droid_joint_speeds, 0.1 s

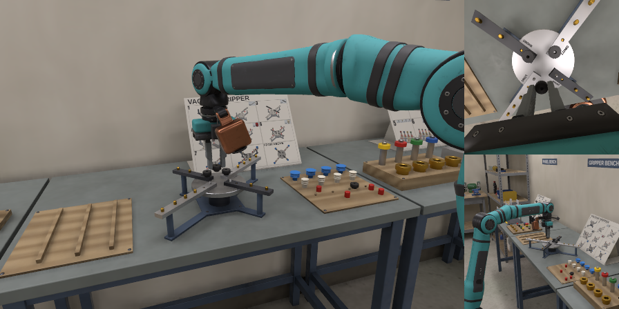R joints -19 11 83 0 85 -155, 737 234 133, 0 0 -100, -10 -100 0, 24. Camera -25 487 412, 89 -35 -30, -37 -93 -2

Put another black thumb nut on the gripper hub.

[-0.01, 0.01, 0.02, 0.01, -0.03, -0.37, 1.00]
